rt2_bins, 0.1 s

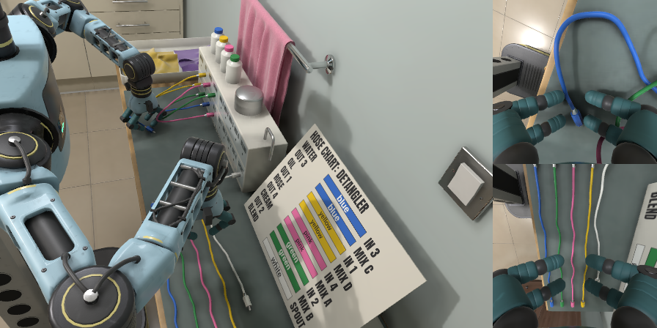R 362 -261 907, 0 0 -100, 100 0 0, 24, tips 19 -20 109, 19 20 109, -19 20 109, -19 -20 109. L 318 256 797, -1 2 -100, 93 37 0, 23, tips 19 20 109, 19 -20 109, -19 -19 109, -19 20 109. Base. Camera 224 -723 1590, 31 65 -69, 93 -34 10

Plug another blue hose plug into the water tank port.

0 128 128 128 128 128 128 200 128 128 128 128 128 128 128 128 128 128 128 128 128 127 128 128 128 140 202 128 128 128 128 128 128 128 128 128 128 128 128 128 128 128
